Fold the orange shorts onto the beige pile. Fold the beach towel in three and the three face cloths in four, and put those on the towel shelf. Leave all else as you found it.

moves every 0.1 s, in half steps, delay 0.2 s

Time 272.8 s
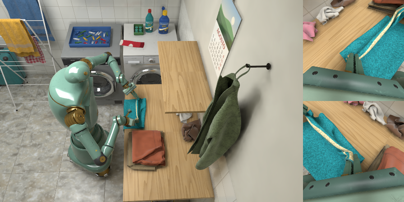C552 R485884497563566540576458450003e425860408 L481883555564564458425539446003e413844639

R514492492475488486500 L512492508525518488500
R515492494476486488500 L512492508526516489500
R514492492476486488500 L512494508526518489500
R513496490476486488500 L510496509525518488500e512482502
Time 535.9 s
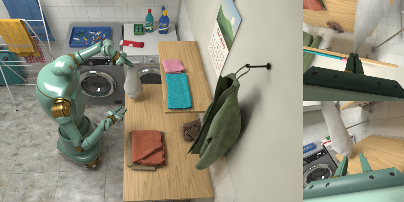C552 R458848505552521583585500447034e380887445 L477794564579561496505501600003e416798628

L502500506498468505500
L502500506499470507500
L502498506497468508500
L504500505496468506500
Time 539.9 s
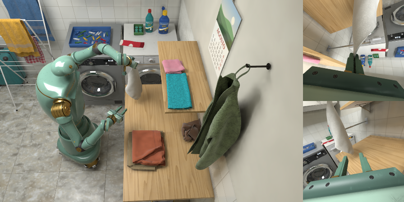C552 R458848505552521583585500447034e380887445 L478796569536576554418499557003e410777588

hold
hold
hold
hold
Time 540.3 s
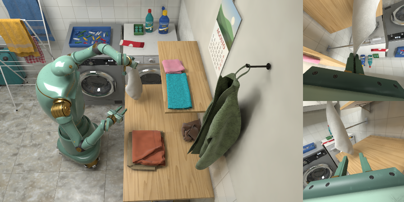C552 R458848505552521583585500447034e380887445 L478796569536576554418499557003e410777588

hold
hold
hold
hold
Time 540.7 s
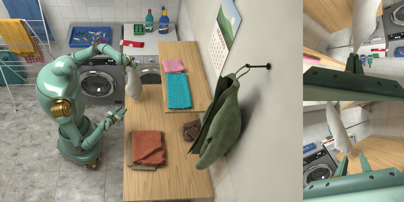C552 R458848505552521583585500447034e380887445 L478796569536576554418499557003e410777588

hold
hold
hold
hold
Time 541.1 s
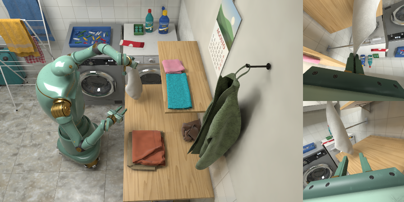C552 R458848505552521583585500447034e380887445 L478796569536576554418499557003e410777588

hold
hold
hold
hold
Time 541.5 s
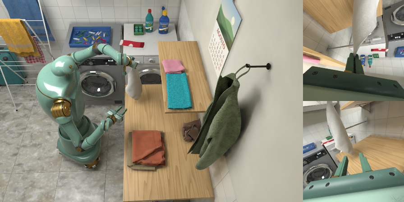C552 R458848505552521583585500447034e380887445 L478796569536576554418499557003e410777588

hold
hold
hold
hold
hold
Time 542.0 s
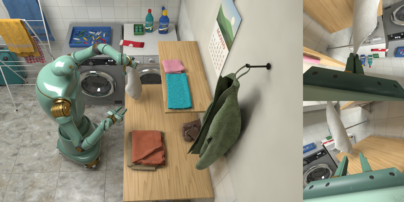C552 R458848505552521583585500447034e380887445 L478796569536576554418499557003e410777588

hold
hold
hold
hold
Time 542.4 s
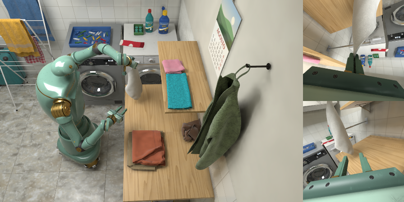C552 R458848505552521583585500447034e380887445 L478796569536576554418499557003e410777588

hold
R506500500488498492500 L505500507500512500500
R514500497479496485500 L514500514501526497500
R518498497474496485500 L517500519501532497500
R518498497474496485504 L516500517503532497500
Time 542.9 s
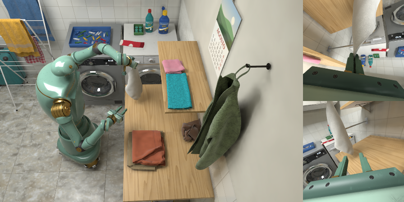C552 R459848505552523582585494448034e382886443 L479796570539576552421499562003e411778593

R517498495473496483500 L513498512503532497500
R516498496475496482500 L513500512502532495500
R516498496476496484500e523486499 L514498514500532496500
R518500497474496485500e524486501 L515498515501532497500
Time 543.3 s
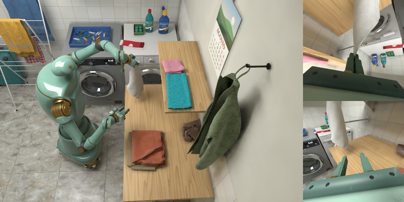C552 R463848504553531579585476453038e387882441 L483796573551574544435499576003e413780602

R518500497474496485500 L517500515503532497500
R517498495474496485503 L516500513502532495500
R516498496476496484500 L513498512502532495500
R517498495475496482500 L512498514503532497500e508540540
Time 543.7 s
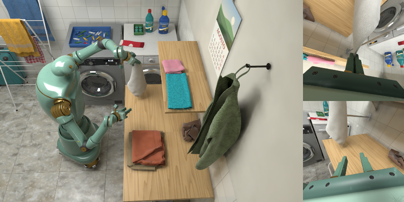C552 R467849503554539574582458462038e392879441 L487796576562572532455499589003e415786613

R517500495473498483496 L512500514503532497500
R517500495473496483497 L514500514500532496500
R516498496474494485500 L517500510500532496500
R514500498475490486500e521484504 L519502509499530498500
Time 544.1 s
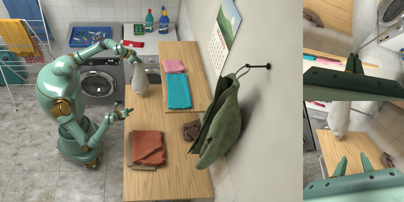C552 R471849502558545568577442473037e395876440 L491796579569570518477499597003e416794622

R517500499473488487500e524484505 L521504509499530498500
R517500499473488487500e523482503 L522504511498530496500
R516500498473490487500 L522502511498530496500
R514500498473488487500 L522500511498530496500
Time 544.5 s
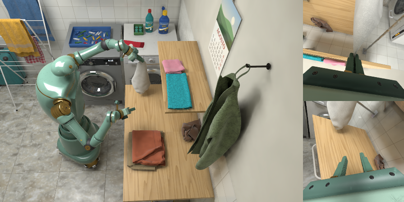C552 R475850501558552562571429493038e401871441 L496797581573568499502499600003e417803629

R516500498473488487500 L521500509499530498500
R516502498473488487500 L521500509499530498500
R516500498474488489500 L519500509498530496500
R514498498473488487500 L519500509498530496500
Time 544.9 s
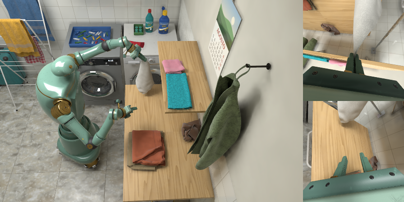C552 R479850500558559556563424514038e405867441 L501797583572567483523500597003e417807631

R514498498475488486500 L519502509500530496500
R516500498475490486504e514492514 L519502509500530496500
R516500498473490487500e514492514 L518502508499530498500
R516500498473488487497 L516502508499530498500
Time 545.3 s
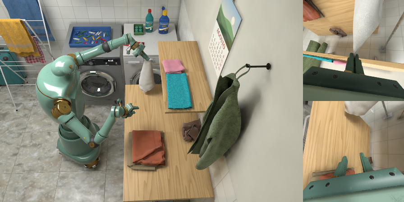C552 R483850499559563551555423532038e408865442 L505797584569566469542500591003e417810632

R516498498473488487500 L517500510498530496500
R516498498476488488500 L515500511498528496500
R510498498486494493500 L509498507499516498500
R502500499495498498500
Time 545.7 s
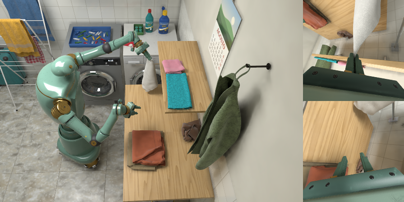C552 R487850499561566543544426551039e411862444 L510798586561564454560499580003e419810629

hold
R498498501
L498500501500502500500
hold
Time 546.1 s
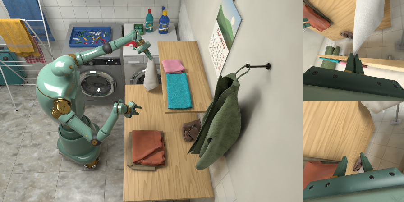C552 R488850498562567541540429558039e412861444 L511798586558564450566499575003e419809627

hold
hold
hold
hold
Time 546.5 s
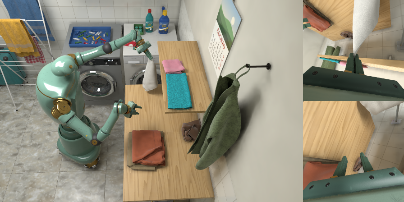C552 R488850498562567541540429558039e412861445 L511798586558564449566499575003e419809627

hold
hold
hold
hold
